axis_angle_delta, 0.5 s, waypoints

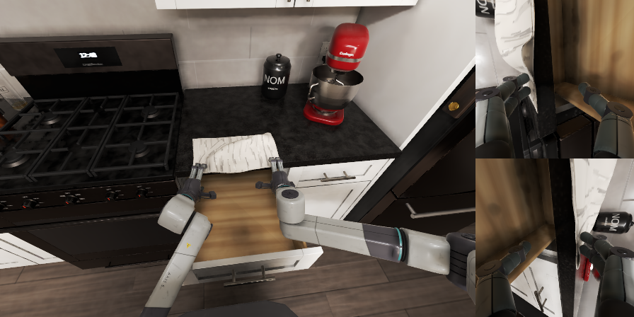R 584 -212 886, 88 -7 -47, 46 -4 88, 76, tips 0 -46 145, 12 47 146, -12 47 147. L 584 64 887, 86 -23 -46, -45 12 -89, 76, tips 0 46 146, 12 -47 147, -12 -46 146. Camera 112 -11 1484, 68 -9 -73, -12 -99 1

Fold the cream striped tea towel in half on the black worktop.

right position: 0.0 0.0 0.9; rotation: -0.05 0.98 -0.17 0.2; gripper: 7.4; thumb: 0.0 0.0 0.0; index: 0.0 -0.2 0.0; middle: 0.0 -0.1 -0.1
left position: 0.0 0.0 1.0; rotation: 0.32 0.90 -0.30 0.2; gripper: 7.4; thumb: 0.0 0.0 0.0; index: 0.0 0.2 0.0; middle: 0.0 0.2 0.0
